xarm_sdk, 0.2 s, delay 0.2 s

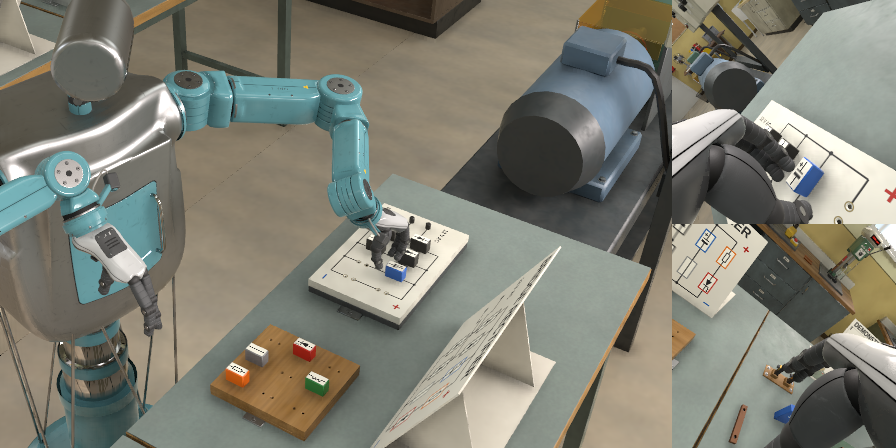R 402 -180 305, 0 0 -100, 100 0 0, 96, tips 15 -12 123, 21 106 124, 4 106 125. L 465 398 97, 0 0 -100, -7 -100 0, 33, tips 15 -23 124, 21 -71 125, 4 -71 125. Base. Camera 1324 -829 1297, -50 62 -60, 75 66 5
right.set_servo_cartesian([402.1, -180.5, 304.5, -179.9, 0.0, 90.0])
right.set_gripper_position(850)
right.move_thumb(15.1, -11.9, 123.1)
right.move_index(21.2, 105.6, 124.3)
right.move_middle(4.0, 106.2, 125.3)
left.set_servo_cartesian([465.1, 398.1, 97.2, -179.9, -0.1, -4.2])
left.set_gripper_position(289)
left.move_thumb(15.3, -23.1, 124.0)
left.move_index(20.6, -70.7, 125.1)
left.move_middle(3.9, -70.8, 125.0)
base.move(0.0, 0.0, 0.0)

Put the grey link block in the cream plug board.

right.set_servo_cartesian([402.1, -180.4, 304.3, -180.0, 0.0, 90.0])
left.set_servo_cartesian([457.8, 330.9, 98.4, -180.1, 0.1, -38.2])
left.set_gripper_position(293)
left.move_thumb(15.5, -23.3, 124.0)
left.move_index(20.6, -70.3, 125.1)
left.move_middle(4.0, -70.9, 125.0)
base.move(-0.1, -0.2, 0.0)
